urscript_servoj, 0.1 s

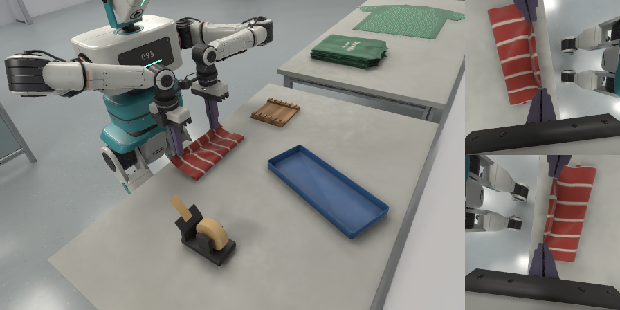R joints 119 29 -115 118 -71 70 164, 365 -99 50, 0 0 -100, 99 11 0, 2. L joints 93 30 -86 120 -86 93 6, 346 80 49, 0 0 -100, -99 -10 0, 2. Torso joints 301. Base. Camera 1065 -519 659, -57 53 -63, 73 68 -8
servoj([2.0804, 0.5074, -2.0074, 2.0660, -1.2456, 1.2262, 2.8690]) # right
rq_move(252) # right
servoj([1.6177, 0.5296, -1.5052, 2.1029, -1.4936, 1.6249, 0.1110]) # left
rq_move(251) # left
set_torso([0.301])
set_base([0.000, 0.000, 0.0000])

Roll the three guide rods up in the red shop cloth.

servoj([2.0645, 0.5021, -2.0202, 2.0789, -1.2712, 1.2065, 2.8881]) # right
rq_move(250) # right
servoj([1.6012, 0.5332, -1.5185, 2.1168, -1.5160, 1.6126, 0.1199]) # left
rq_move(246) # left
